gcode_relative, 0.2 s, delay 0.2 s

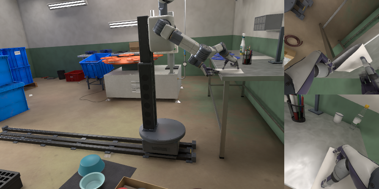R 603 114 823, -1 30 -96, 100 0 -1, 72, tips 15 -13 123, 15 105 124, 6 44 74, -10 40 67, -21 39 60. L 487 11 813, 99 -15 1, 0 4 100, 0, tips 10 -46 124, 22 -47 125, 6 -45 63, -10 -43 56, -22 -42 51. Base. Camera 302 -1618 1146, -27 91 -30, 96 26 -7

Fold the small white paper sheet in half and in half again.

T1 G91 G1 X0.6 Y1.6 Z-8.4 A0.0 B0.0 C0.0 S71.4
